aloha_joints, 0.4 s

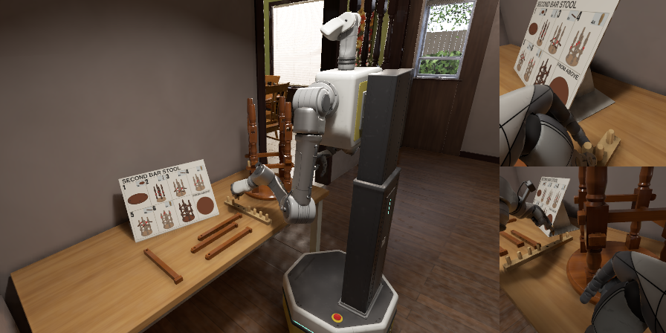R joints -13 71 -60 126 -21 -10 94, 253 -200 739, -20 54 -82, 94 35 0, 29, tips 13 19 134, 17 82 136, 6 47 80, -11 43 72. L joints -6 17 -40 104 -34 -61 114, 512 160 693, 45 -36 -82, -65 -76 -1, 1, tips 17 -38 133, 17 -62 135, 7 -48 68, -11 -46 60. Torso joints 728. Base. Camera -406 1141 1411, 60 -70 -39, -77 -63 -4
[-0.103, 0.296, -0.691, 1.813, -0.600, -1.067, 1.985, 0.01, 0.017, -0.038, 0.133, 0.017, -0.062, 0.135, 0.007, -0.048, 0.068, -0.011, -0.046, 0.060, -0.223, 1.240, -1.054, 2.204, -0.361, -0.175, 1.637, 0.28, 0.013, 0.019, 0.134, 0.017, 0.082, 0.136, 0.006, 0.047, 0.080, -0.011, 0.043, 0.072, 0.728, 0.000, 0.000, 0.000]

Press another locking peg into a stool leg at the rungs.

[-0.045, 0.468, -0.730, 1.976, -0.345, -1.010, 1.781, 0.01, 0.019, -0.064, 0.123, 0.022, -0.036, 0.123, 0.007, -0.048, 0.068, -0.011, -0.046, 0.060, -0.223, 1.241, -1.054, 2.204, -0.361, -0.175, 1.638, 0.14, 0.014, 0.027, 0.134, 0.017, 0.071, 0.135, 0.006, 0.047, 0.080, -0.011, 0.043, 0.071, 0.728, 0.000, 0.000, 0.000]
